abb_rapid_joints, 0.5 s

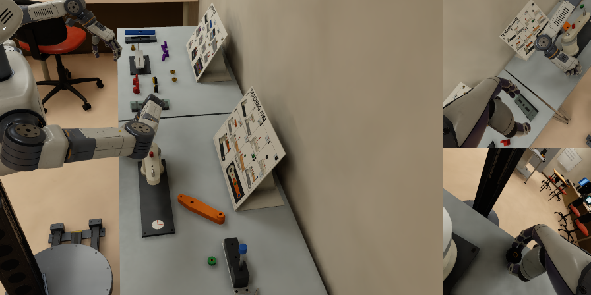R joints 67 -9 -94 54 108 -85 -105, 416 136 24, 1 0 -100, -97 26 -1, 30, tips 15 23 124, 24 68 125, 6 68 125, -10 40 65, -21 40 58. L joints 89 98 -77 116 107 -66 -18, 421 410 305, 0 0 -100, -82 58 0, 65, tips 15 -7 125, 24 -87 126, 7 -87 126, -10 -41 66, -22 -39 60. Torso joints 732. Base. Camera 146 -1116 1119, 37 66 -65, 90 -44 6
T_ROB_R: MoveAbsJ [67.1,-9.2,-94.4,53.5,107.9,-84.5,-105.3], vmax, fine, tool0;
T_ROB_R: g_MoveTo 30.1;
T_ROB_R: Set_thumb [15.0,23.1,124.2];
T_ROB_R: Set_index [23.8,68.2,125.3];
T_ROB_R: Set_middle [6.2,68.2,125.1];
T_ROB_R: Set_ring [-9.7,40.2,64.6];
T_ROB_R: Set_little [-21.3,39.6,58.2];
T_ROB_L: MoveAbsJ [89.0,98.2,-76.6,116.3,106.5,-65.6,-17.7], vmax, fine, tool0;
T_ROB_L: g_MoveTo 64.6;
T_ROB_L: Set_thumb [15.3,-7.0,124.6];
T_ROB_L: Set_index [24.0,-86.6,125.6];
T_ROB_L: Set_middle [6.7,-86.6,125.5];
T_ROB_L: Set_ring [-9.8,-40.7,65.6];
T_ROB_L: Set_little [-21.6,-39.1,59.7];
Set_torso [731.5];
Set_base [0.0,0.0,0.0];

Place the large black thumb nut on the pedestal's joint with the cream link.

T_ROB_R: MoveAbsJ [69.9,-7.6,-91.9,58.7,108.7,-86.5,-101.1], vmax, fine, tool0;
T_ROB_R: g_MoveTo 15.1;
T_ROB_R: Set_thumb [15.8,31.3,122.7];
T_ROB_R: Set_index [22.9,63.8,124.4];
T_ROB_R: Set_middle [6.1,64.7,124.3];
T_ROB_R: Set_ring [-9.6,40.1,58.8];
T_ROB_R: Set_little [-20.5,40.1,54.6];
T_ROB_L: g_MoveTo 64.5;
T_ROB_L: Set_thumb [15.5,-7.2,124.6];
T_ROB_L: Set_index [24.0,-86.8,125.6];
T_ROB_L: Set_middle [6.6,-87.5,125.5];
T_ROB_L: Set_ring [-9.8,-40.6,65.3];
T_ROB_L: Set_little [-21.3,-38.8,59.3];
